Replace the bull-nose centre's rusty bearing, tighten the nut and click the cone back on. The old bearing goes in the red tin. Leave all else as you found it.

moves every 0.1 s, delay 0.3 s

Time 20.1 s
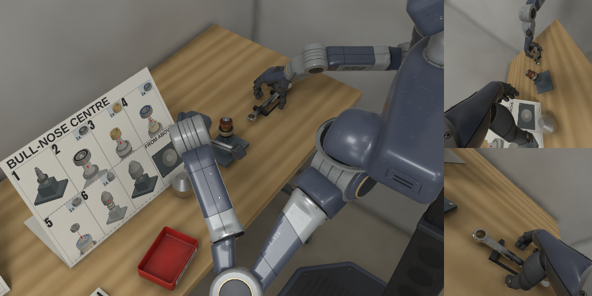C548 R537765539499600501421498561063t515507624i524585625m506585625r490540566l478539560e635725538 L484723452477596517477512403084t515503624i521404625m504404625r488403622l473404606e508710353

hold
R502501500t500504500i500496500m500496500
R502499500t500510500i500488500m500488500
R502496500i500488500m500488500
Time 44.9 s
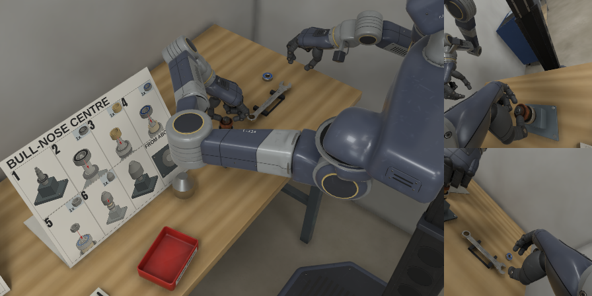C548 R556731541480596519414473544033t515523625i524571626m506570625r490540566l479540559e660722528 L504741491501600501401501515015t517475607i517431608m506456574r490460566l479461560e487684425

hold
Lt501495500i501505500
L500500498501500500500
L499501498i501505500
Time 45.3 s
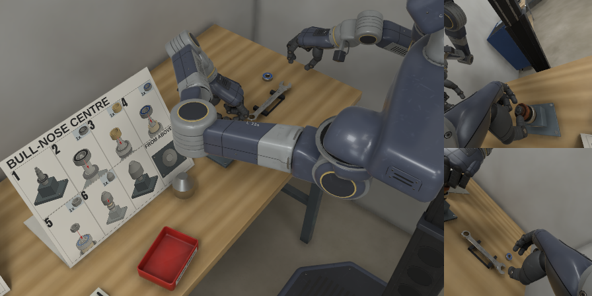C548 R556731541480596519414473544033t515523625i524571626m506570625r490540566l479540559e660722528 L504740491500600500402500522015t517475607i517431608m506456574r490460566l479461560e488681426

Lt500499500i500505500
Lt500503500i500505500
Li500505500
Li501505500
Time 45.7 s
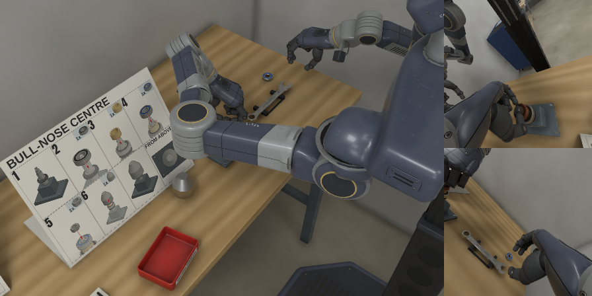C548 R556731541480596519414473544033t515523625i524571626m506570625r490540566l479540559e660722528 L504741491500600500402500522008t518470607i518437608m506456574r490460566l479461560e487682426

Lt500496498i500503498
Lt501487495i502510494m500500498r500499498l500500498
Lt502480490i503516488m500500497r500500497
L500499499t503478488i505520485m500500497r500500497l501500497
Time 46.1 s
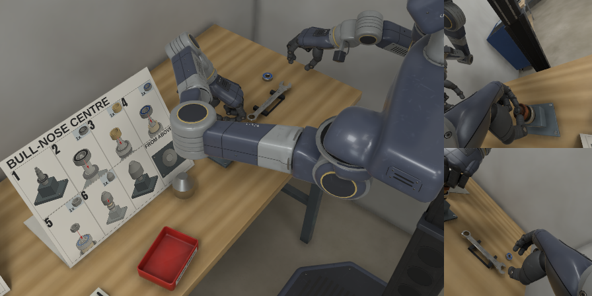C548 R556731541480596519414473544033t515523625i524571626m506570625r490540566l479540559e660722528 L504741491500600500402500522009t517473607i518441609m506456574r490460566l479461560e487682426

Lm500500497r500500497
Lt502477487i504523484m500500497r500500497l501499498
Li505524483m500500497r500500497l500500498
L501500499500497500500t503477486m500500497r500500497l500500498
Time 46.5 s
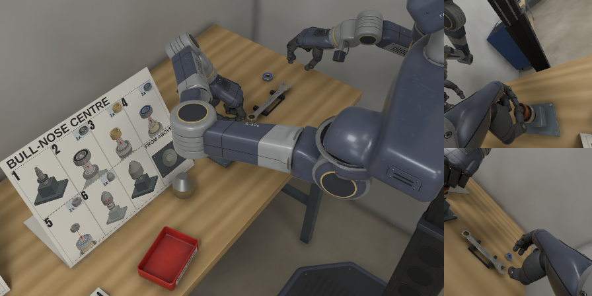C548 R556731541480596519414473544033t515523625i524571626m506570625r490540566l479540559e660722528 L504741491500600500402500522004t518468606i518441608m506456571r490460563l479460557e487682426

L501500499500490500500
L501500499500481500500m500500497r500499497l500499498
L500500499500471500500
L500500499500465500500m500500497l500499498
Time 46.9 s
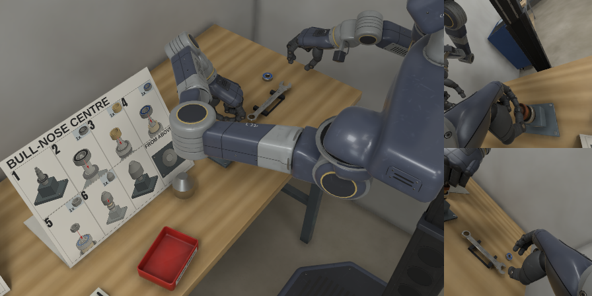C548 R556731541480596519414473544033t515523625i524571626m506570625r490540566l479540559e660722528 L504741491500600500402500518004t517468607i519441609m506456567r490460560l479460555e487682425

L500500499500463500500e493503462
L500500499500462500500m500499498r500499499l500499498
L500500499500462500500e496494466
L500500499500463500500
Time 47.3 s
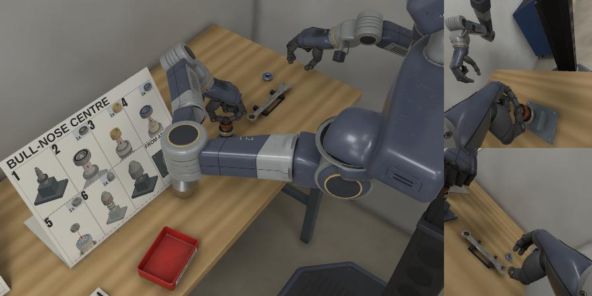C548 R556731541480596519414473544033t515523625i524571626m506570625r490540566l479540559e660722528 L503740491500600500406500466004t516468607i519441609m506456564r490459557l478459552e483684410

L500500499500463500500i505524482r499499499
L500500498500463501500e500479477
L500500498500463501500
L500500498500465500500e502458494
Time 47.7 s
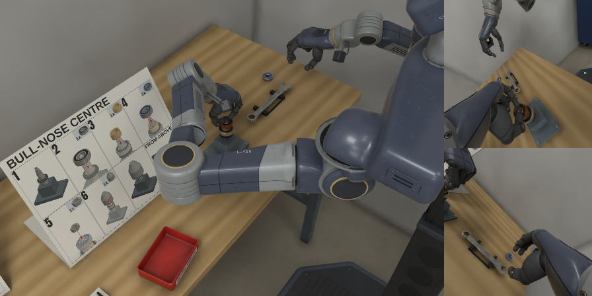C548 R556731541480596519414473544033t515523625i524571626m506570625r490540566l479540559e660722528 L503740491500600500439500421005t516468607i519441609m506455563r490458556l478458551e482681396

L500500498500469500500e505449506
L501500498500472500500
L501500497499473500500e505475511
L501500497499472500500e501496509
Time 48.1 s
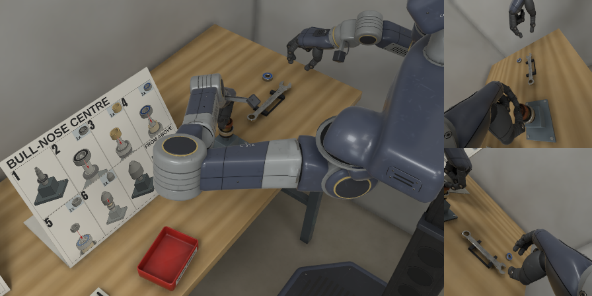C548 R556731541480596519414473544033t515523625i524571626m506570625r490540566l479540559e660721528 L503740491500600500481500402004t516468607i518441609m506455563r490458556l478458551e483669392

L501501497499470501500
L501500497499467501500
L501500497499464500500
L502500497500463500500e500510530
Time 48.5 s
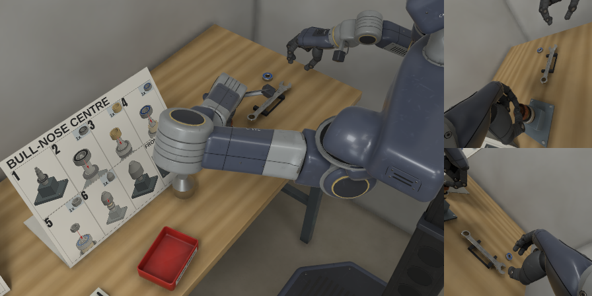C548 R556731541480596519414473544033t515523625i524571626m506570625r490540566l479540559e660722528 L503740491500600500528500404004t516467607i518440609m506455563r490458556l478458551e485658397

L502500497499462501500
L502500497499462501500e504509540
L502500497499462500500e506509539
L503500497499462500500
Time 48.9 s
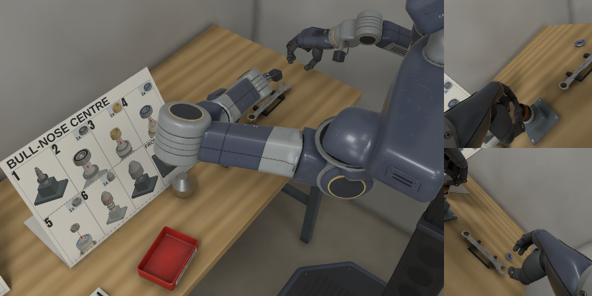C548 R556731541480596519414473544033t515523625i524571626m506570625r490540566l479540559e660722528 L503740491500600501569500428004t516467607i518440609m506455563r490458556l478458551e484661404

L503500497499462500500e510510537
L503501497499462500500
L503501497499462500500e512513532
L504501497499462499500e514505530
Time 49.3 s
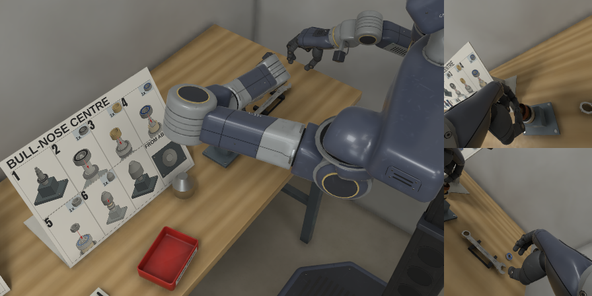C548 R556731541480596519414473544033t515523625i524571626m506570625r490540566l479540559e660722528 L503740490500600501597500477004t516467607i518440609m506455563r490458556l478458551e486665420

L504501497498462499500t505478485r500499500e516492528
L504501498498462499500e519481527
L504501498499462499500e519484525
L504501498500467499500e515489518
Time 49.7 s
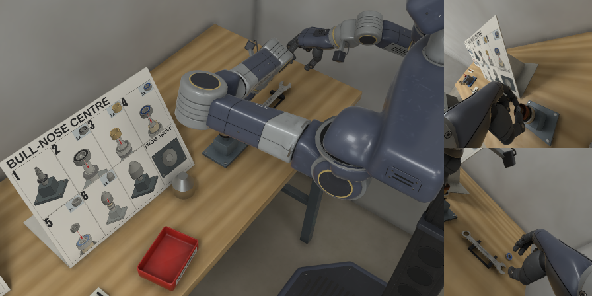C548 R556731541480596519414473544033t515523625i524571626m506570625r490540566l479540559e660722528 L503740490500600501592500540004t516467607i519440609m506455563r490458556l478458551e493667436

L504501498500475499500e511494513
L504501499499485499500e508497509
L503501499499494499500e504501505
hold
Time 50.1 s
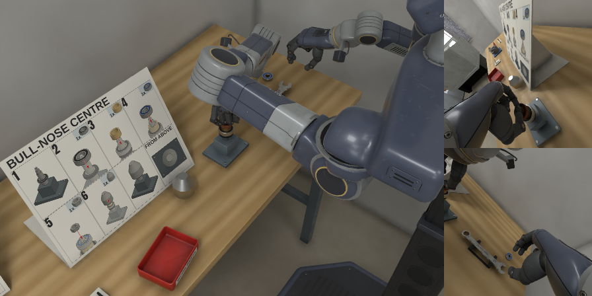C548 R556731541480596519414473544033t515523625i524571626m506570625r490540566l479540559e660722528 L503740490499600501565500576004t517467607i519440609m506455563r490457556l478458551e498661443

hold
L500500499500500500500
hold
hold
hold
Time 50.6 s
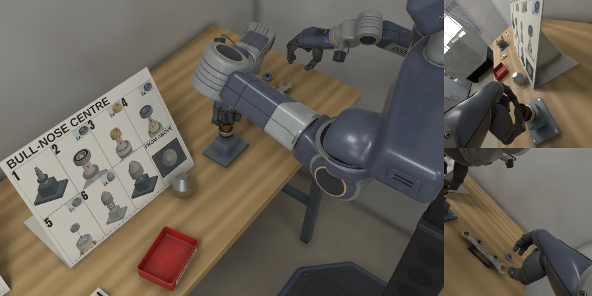C548 R556731541480596519414473544033t515523625i524571626m506570625r490540566l479540559e660722528 L503740490499600500558500581004t517467607i519440609m506455563r490457556l478458551e500660445

hold
L500500499500500500500
hold
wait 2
L501500498500509499500t503486493i503516490
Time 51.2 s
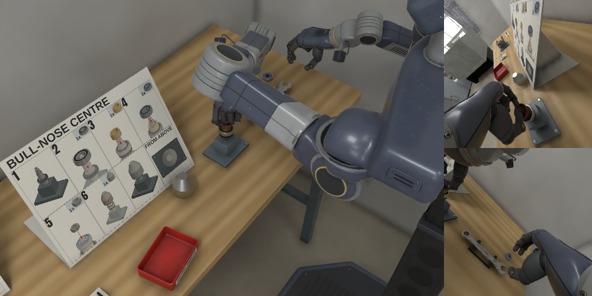C548 R556731541480596519414473544033t515523625i524571626m506570625r490540566l479540559e660722528 L503740490499600500559501581004t517467607i518440609m506455563r490457556l478458551e500660445

L503500498500521499500t501497499i501503499
L502500498500531499500t499501500i500499500e497488491
L502500498500539499500t498503501i500497500
L501500499500543500500t498504500i500497500e493484482
L500499499500543500500t499506500i500494499m500500502r500501501l500501501
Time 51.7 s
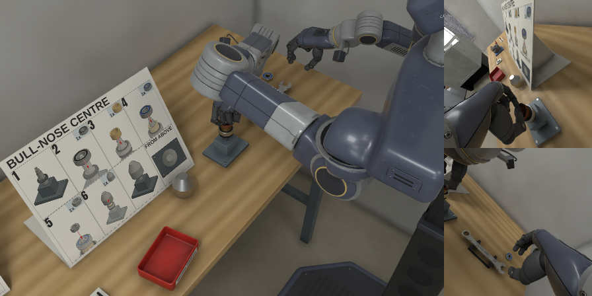C548 R556731541480596519414473544033t515523625i524571626m506570625r490540566l479540559e660722528 L503740490499600500570500571004t519468607i518440609m506455563r490457556l478458551e499659443

L499499499500542500500t500505499i499493498m500501506r500500503
L499499499501542500500i499494498m500502507r500501504l501502505e483498465
L499498499501542500500i499498499m500501507r500503505l501501504
L500499498500542500500i500501500m500500506r500502506l501501506e484503459
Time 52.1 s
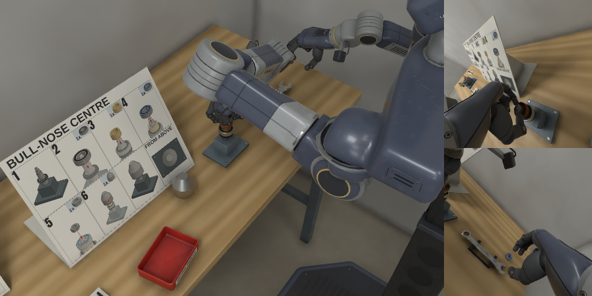C548 R556731541480596519414473544033t515523625i524571626m506570625r490540566l479540559e660722528 L504740490500600499600500508013t517473607i518434609m506455564r490458557l478459551e495651432

L500499499500543500500i500502500
L499500499501542500500r500499503l501501503
L499499499501541500500t500499500r500500502l500500502
L500500499500539499500l500500501e494507464
